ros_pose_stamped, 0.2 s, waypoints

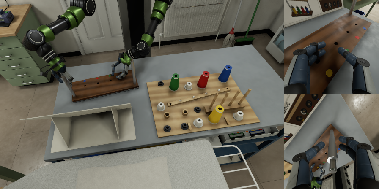R 542 -494 165, 0 -1 -100, -66 -75 1, 36, tips 0 -27 145, 12 27 147, -12 26 147. L 447 -237 44, 56 -66 -50, -76 -65 0, 31, tips 0 24 145, 12 -23 147, -12 -23 147. Base. Camera 1207 -209 813, -59 10 -80, 21 98 -4
right_pose: {position: {x: 0.5419, y: -0.4940, z: 0.1649}, orientation: {x: 0.935, y: -0.354, z: 0.001, w: 0.004}}
right_gripper: {position: 0.0360}
right_thumb: {thumb_x: 0.0000, thumb_y: -0.0267, thumb_z: 0.1450}
right_index: {index_x: 0.0115, index_y: 0.0265, index_z: 0.1468}
right_middle: {middle_x: -0.0115, middle_y: 0.0263, middle_z: 0.1467}
left_pose: {position: {x: 0.4469, y: -0.2372, z: 0.0442}, orientation: {x: 0.786, y: -0.364, z: 0.455, w: 0.208}}
left_gripper: {position: 0.0305}
left_thumb: {thumb_x: 0.0000, thumb_y: 0.0244, thumb_z: 0.1452}
left_index: {index_x: 0.0115, index_y: -0.0234, index_z: 0.1465}
left_middle: {middle_x: -0.0115, middle_y: -0.0231, middle_z: 0.1467}
base: {forward: 0.0000, left: 0.0000, turn_left: 0.000}

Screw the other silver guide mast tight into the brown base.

right_pose: {position: {x: 0.5424, y: -0.4920, z: 0.1649}, orientation: {x: 0.999, y: -0.042, z: -0.001, w: 0.001}}
right_gripper: {position: 0.0370}
right_thumb: {thumb_x: 0.0000, thumb_y: -0.0268, thumb_z: 0.1449}
right_index: {index_x: 0.0115, index_y: 0.0269, index_z: 0.1468}
right_middle: {middle_x: -0.0115, middle_y: 0.0268, middle_z: 0.1469}
left_pose: {position: {x: 0.4477, y: -0.2364, z: 0.0398}, orientation: {x: 0.788, y: -0.363, z: 0.451, w: 0.210}}
left_gripper: {position: 0.0344}
left_thumb: {thumb_x: 0.0000, thumb_y: 0.0249, thumb_z: 0.1453}
left_index: {index_x: 0.0115, index_y: -0.0233, index_z: 0.1466}
left_middle: {middle_x: -0.0115, middle_y: -0.0307, middle_z: 0.1491}
base: {forward: -0.0003, left: -0.0003, turn_left: 0.000}
